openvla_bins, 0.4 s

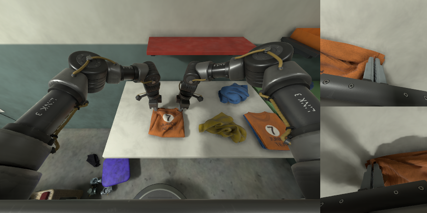R 129 17 736, -8 61 79, -3 79 -61, 3. L -29 15 741, 8 61 79, 3 -79 61, 3. Base. Head 0 49. Camera 1392, 0 -66 -75

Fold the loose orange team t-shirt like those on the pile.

122 105 148 155 126 126 0 123 106 147 155 126 125 0 128 128 128 128 128
